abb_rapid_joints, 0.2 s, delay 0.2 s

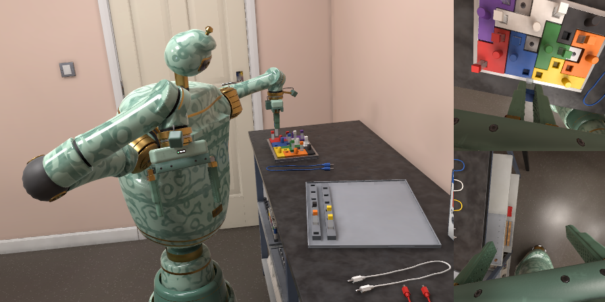R joints 157 83 -116 125 -139 143 -159, 367 -422 301, 24 -20 -95, -62 -78 1, 110. L joints 113 138 -89 100 128 -130 40, 65 669 121, -1 -1 -100, 53 -85 0, 12. Torso joints 308. Base. Camera 887 -1104 702, -49 80 -33, 86 49 -9
T_ROB_R: MoveAbsJ [157.3,82.9,-115.6,124.6,-139.4,142.5,-159.4], vmax, fine, tool0;
T_ROB_R: g_MoveTo 110.0;
T_ROB_L: MoveAbsJ [113.4,138.2,-89.3,100.3,127.7,-129.9,40.3], vmax, fine, tool0;
T_ROB_L: g_MoveTo 12.3;
Set_torso [307.7];
Set_base [0.0,0.0,0.0];

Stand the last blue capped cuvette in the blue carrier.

T_ROB_L: MoveAbsJ [114.6,138.8,-90.4,99.4,125.9,-129.3,38.5], vmax, fine, tool0;
T_ROB_L: g_MoveTo 0.0;
Set_base [-0.1,0.1,0.0];
